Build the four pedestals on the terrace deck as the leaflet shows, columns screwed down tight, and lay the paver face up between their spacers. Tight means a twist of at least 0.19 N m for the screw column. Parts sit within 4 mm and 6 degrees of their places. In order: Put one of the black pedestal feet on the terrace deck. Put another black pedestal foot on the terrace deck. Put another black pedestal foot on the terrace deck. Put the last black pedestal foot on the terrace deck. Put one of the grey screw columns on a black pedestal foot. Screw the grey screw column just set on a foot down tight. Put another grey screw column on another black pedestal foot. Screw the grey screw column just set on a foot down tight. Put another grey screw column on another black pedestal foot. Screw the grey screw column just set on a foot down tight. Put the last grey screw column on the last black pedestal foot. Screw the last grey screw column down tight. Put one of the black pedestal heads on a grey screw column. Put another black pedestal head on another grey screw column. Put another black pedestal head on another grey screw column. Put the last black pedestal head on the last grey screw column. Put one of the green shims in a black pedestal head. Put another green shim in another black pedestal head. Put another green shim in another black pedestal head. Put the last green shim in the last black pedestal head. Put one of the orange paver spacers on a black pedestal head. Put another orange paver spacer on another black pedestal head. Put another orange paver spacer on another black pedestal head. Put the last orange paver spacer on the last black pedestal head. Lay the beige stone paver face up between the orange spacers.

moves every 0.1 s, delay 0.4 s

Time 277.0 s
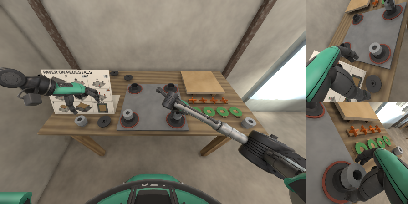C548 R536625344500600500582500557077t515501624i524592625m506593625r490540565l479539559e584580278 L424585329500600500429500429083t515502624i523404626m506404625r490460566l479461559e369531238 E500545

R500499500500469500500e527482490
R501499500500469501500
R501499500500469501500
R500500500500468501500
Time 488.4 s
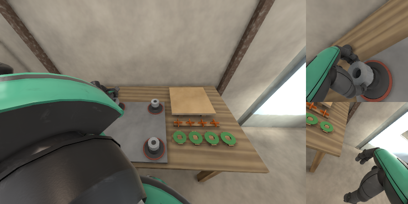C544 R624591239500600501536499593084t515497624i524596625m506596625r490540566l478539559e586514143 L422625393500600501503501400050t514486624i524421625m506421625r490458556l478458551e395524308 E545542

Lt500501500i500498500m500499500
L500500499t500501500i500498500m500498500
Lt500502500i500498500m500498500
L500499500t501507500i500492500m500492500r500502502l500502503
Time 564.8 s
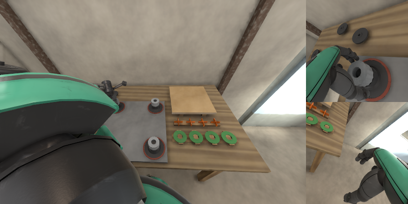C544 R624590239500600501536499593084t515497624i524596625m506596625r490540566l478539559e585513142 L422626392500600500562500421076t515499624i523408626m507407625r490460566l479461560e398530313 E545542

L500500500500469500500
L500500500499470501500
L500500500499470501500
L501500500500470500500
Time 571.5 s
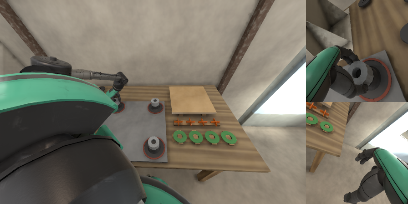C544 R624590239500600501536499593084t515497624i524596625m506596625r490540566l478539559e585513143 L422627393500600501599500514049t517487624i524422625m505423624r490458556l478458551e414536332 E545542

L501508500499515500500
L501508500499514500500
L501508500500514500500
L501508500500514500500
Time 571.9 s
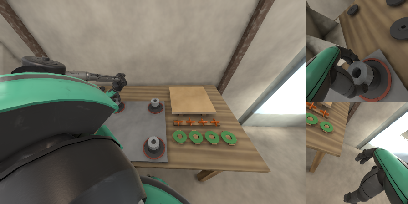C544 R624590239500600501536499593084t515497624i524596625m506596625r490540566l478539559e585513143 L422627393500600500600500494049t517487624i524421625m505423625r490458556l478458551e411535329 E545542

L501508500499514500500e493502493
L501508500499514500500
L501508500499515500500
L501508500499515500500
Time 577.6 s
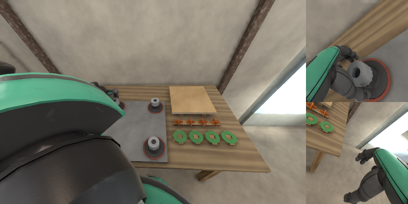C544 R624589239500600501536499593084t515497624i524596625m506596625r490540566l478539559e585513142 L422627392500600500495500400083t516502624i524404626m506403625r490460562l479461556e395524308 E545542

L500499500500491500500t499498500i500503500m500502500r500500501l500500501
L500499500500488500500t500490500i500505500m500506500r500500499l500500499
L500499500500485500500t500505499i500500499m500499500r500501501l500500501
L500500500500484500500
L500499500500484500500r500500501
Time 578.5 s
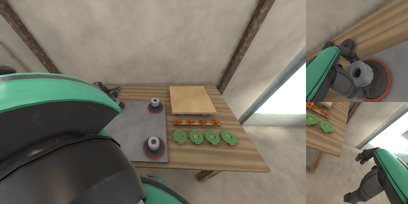C544 R624589239500600501536499593084t515497624i524596625m506596625r490540566l478539559e585513142 L422627392500600500520500402072t515496624i524409625m506409625r490460566l478461559e395527308 E545542

L501500500500483500500
L500500500499483500500
L500500500499483500500
L500500500500484500500
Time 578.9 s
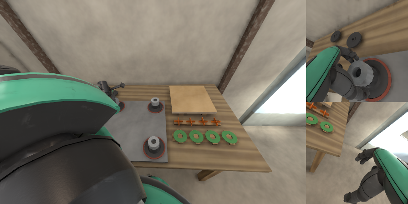C545 R623588238500600501536499593084t515497624i524596625m506596625r490540566l478539559e585512142 L421626392500600500543500410076t515499624i524408625m506408625r490460566l478460560e396528309 E545542

L501500500500484500500
L500499500500485500500
L500499500500486501500
L500500500500489501500
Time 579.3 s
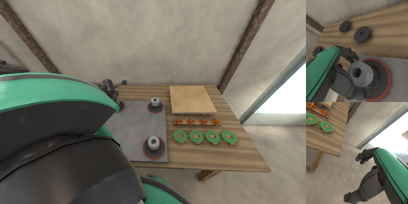C544 R623589238500600501536499593084t515497624i524596625m506596625r490540566l478539559e585512142 L422626392500600500565500424076t515499624i524408625m506408625r490460566l478460560e398530313 E545542

L501500500500493500500
hold
L500499500499499500500
hold
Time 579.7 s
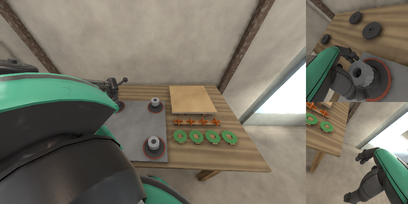C544 R623589238500600501536499593084t515497624i524596625m506596625r490540566l478539559e585512142 L422626392500600500580500440076t515499624i524408625m506408625r490460566l478460560e401531317 E545542

L500500501500500500500
Lt500496500i500503500m500503500
L500500500t500494500i500505500m500505500
Lt500494500i500505500
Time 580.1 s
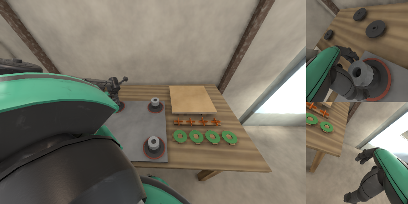C544 R623589238500600501536499593084t515497624i524596625m506596625r490540566l478539559e585512142 L422626392500600500584500446076t515499624i524408625m506408625r490460566l478460560e402531319 E545542

Lt500494500i500505500m501505500
Lt500494500i500505500m501505500
Lt500495500i500505500m500505500
Lt500496500i500505500m500505500
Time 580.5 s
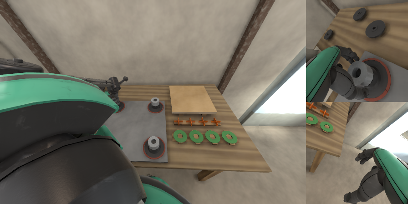C545 R623589238500600501536499593084t515497624i524596625m506596625r490540566l478539559e585512142 L422626392500600500584500446068t515494624i524411625m506411625r490460566l478460560e402531319 E545542

Lt500496500i500505500m500505500
Lt500501500i500501500m500505500
Lt500494500i500503500m500502500
Lt501480497i499509499m500507498r500500497l500500498
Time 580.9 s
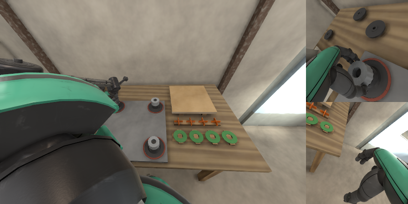C544 R623589238500600501536499593084t515497624i524596625m506596625r490540566l478539559e585512142 L422626392500600500584500446056t515488624i524418625m506417625r490460566l478460560e402531319 E545542

Lt502468493i499515498m499513496l501500497
Lt502467492i499516497m499515496r500500497
Lt502466492i498518497m500517496r500500497l501499498
Lm500517496r500500497l500500498
Lr500500497l500500498
Lr500500497l500500498
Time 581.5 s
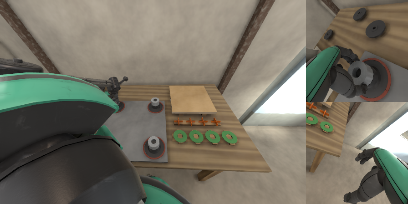C544 R623589238500600501536499593084t515497624i524596625m506596625r490540566l478539559e585512142 L422626392500600500584500446051t515486624i524420625m506420625r490460564l479460558e402531319 E545542

hold
L500501500r500499497l500499498
L500502500
L500504500
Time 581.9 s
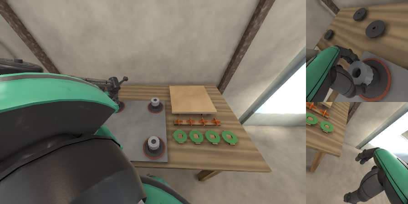C544 R623589238500600501536499593084t515497624i524596625m506596625r490540566l478539559e585512142 L422626392500600500584500446050t515486624i524420625m506420625r490460561l479460555e402531319 E545542

L500506500r500499499l500499498
L500507500
L499508500
Lt503466491r500499499
L499508499
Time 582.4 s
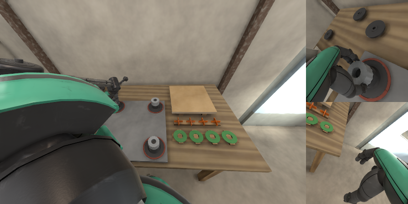C544 R623589239500600501536499593084t515497624i524596625m506596625r490540566l478539559e585512142 L422626392500600500584500446050t515486624i523420625m506420625r490459557l479459552e402532319 E545542

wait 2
L500508500499502500500
L500509500499504500500
L499509500499507500500
L499509499500509500500
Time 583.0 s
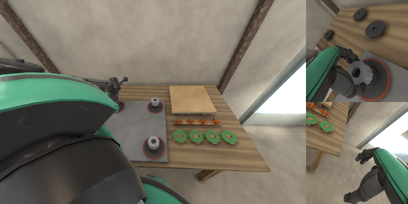C544 R623589239500600501536499593084t515497624i524596625m506596625r490540566l478539559e585512143 L422626393500600501584500446050t515485624i523420625m506420625r490458556l478458551e402532320 E545542

L500509500500511500500
L500508500499513500500
L500509500499514500500
L501509501499514500500
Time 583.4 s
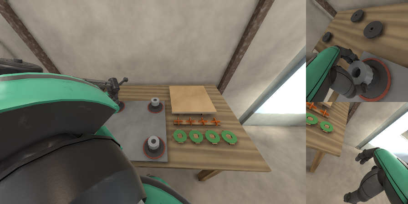C544 R623589239500600501536499593084t515497624i524596625m506596625r490540566l478539559e585512143 L421626393500600500580500440050t517486624i523420625m505421625r490458556l478458551e401531319 E545542

L501508501499514500500e496501494
L501508501499514500500
L502509501500515500500
L503509501500515500500
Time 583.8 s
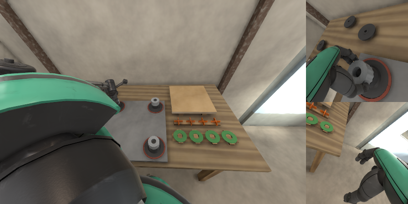C544 R623589239500600501536499593084t515497624i524596625m506596625r490540566l478539559e585512143 L421626393500600501569501428049t520485624i522420625m505422624r490458556l478458551e399530316 E545542

L503508501499515500500
L504508501499516500500
L504508501499516500500t493467492
L504508501499515500500
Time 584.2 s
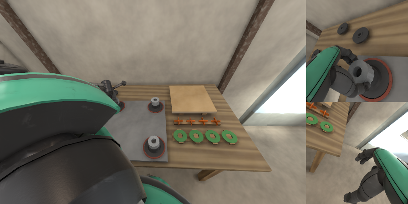C544 R623588239500600501536499593084t515497624i524596625m506596625r490540566l478539559e585512143 L421626393500600501555501417048t525485624i521420625m504423624r490458556l478458551e397529313 E545542

L504508501499515500500
L504508501500515499500
L504508501500515499500
L505508500499513500500e499501500
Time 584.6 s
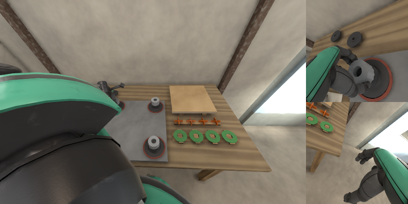C544 R623588239500600501536499593084t515497624i524596625m506596625r490540566l478539559e585512143 L421626393500600500539501408048t525485624i521420625m504423624r490458556l478458551e396527311 E545542

L505508500499511500500
L506508501499509500500
L505508500
hold
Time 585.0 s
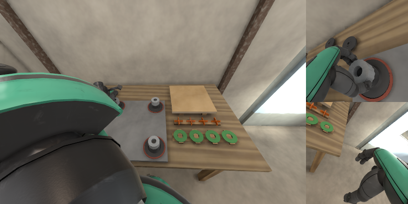C544 R623588239500600501536499593084t515497624i524596625m506596625r490540566l478539559e585512143 L420626393500600501522501403047t529485624i521420625m504425624r490458556l478458551e395526309 E545542

hold
hold
hold
L506508500499504499500
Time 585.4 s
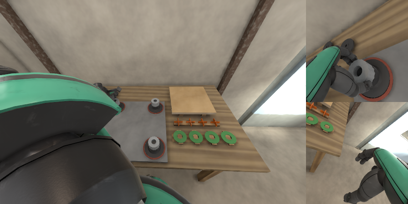C544 R624590239500600501536499593084t515497624i524596625m506596625r490540566l478539559e586513143 L421628393500600501516501401047t529484624i521419625m504424624r490458556l478458551e395527309 E545542

L506508500499506500500
L506508500499506500500
L506508500499506500500
L506508500499507500500
hold
L506508500499505499500
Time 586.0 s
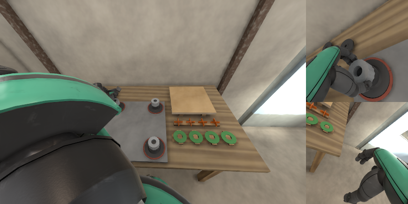C544 R624590239500600501536499593084t515497624i524596625m506596625r490540566l478539559e586513143 L421628393500600501514501401047t529484624i521419625m504424624r490458556l478458551e395527309 E545542

hold
hold
L505506500t494475495i501514498m501509498
L505504500t497491500i501505500m501503500
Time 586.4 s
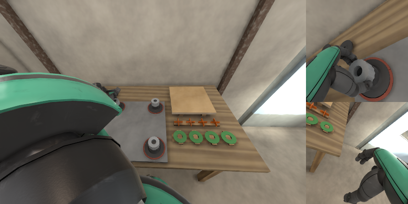C544 R624590239500600501536499593084t515497624i524596625m506596625r490540566l478539559e586513143 L421628393499600501510501401047t528484624i521419625m504424624r490458556l478458551e395527309 E545542

L505502500t500501500i500499500m500499500
L505501500500503500500t500501500i500499500
L505501499t500501500i500498500m500498500
Lt500502500i500498500m500499500
